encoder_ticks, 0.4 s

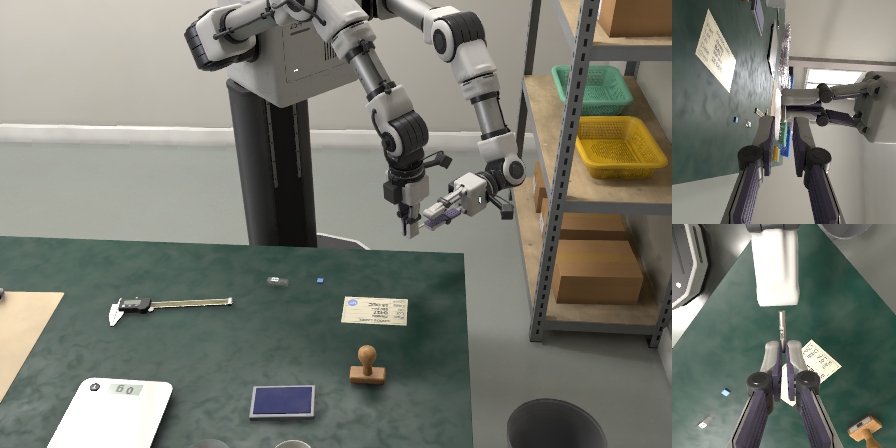R joints 123 -8 79 13 -44 -93, 640 -169 133, 0 9 -100, 100 -1 0, 3. L joints 96 -14 61 99 -79 -55, 639 -104 128, 0 -100 -9, 0 -9 100, 16. Torso joints 630. Camera 1472 -970 957, -66 49 -57, 62 78 -4
3448,1962,2952,2197,1553,992,3,3141,1887,2740,3179,1150,1418,16,630

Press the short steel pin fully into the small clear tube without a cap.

3448,1963,2952,2197,1553,992,0,3129,1874,2711,3186,1162,1433,16,630
